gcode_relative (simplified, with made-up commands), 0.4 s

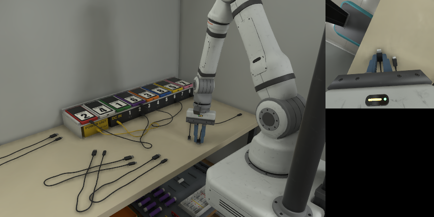R 378 -18 14, -10 15 -98, 82 58 0, 15. Base. Camera -250 708 600, 69 -58 -43, -65 -76 0

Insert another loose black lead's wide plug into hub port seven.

G91 G1 X13.9 Y-13.0 Z34.7 A0.0 B0.0 C-8.0 S0.0
